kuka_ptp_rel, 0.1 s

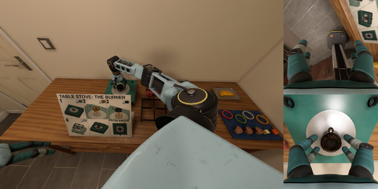R joints 63 36 -56 43 -117 85 147, 592 -393 109, 0 0 -100, 82 57 0, 62, tips 19 -40 131, 19 39 131, -19 39 131, -19 -39 131. L joints 72 42 -56 121 -91 115 -15, 386 143 318, 0 0 -100, 0 -100 0, 112, tips 19 66 131, 19 -66 131, -19 -66 131, -19 66 131. Torso joints 816. Base. Head -52 50. Camera 102 -62 671, 39 -51 -77, -79 -62 0

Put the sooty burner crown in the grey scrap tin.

R: GRIP(56.8)
R: SET_thumb({thumb_x 0.0, thumb_y 6.9, thumb_z 0.1})
R: SET_index({index_x 0.0, index_y -6.9, index_z 0.0})
R: SET_middle({middle_x 0.0, middle_y -6.9, middle_z -0.1})
R: SET_ring({ring_x 0.0, ring_y 6.1, ring_z 0.0})
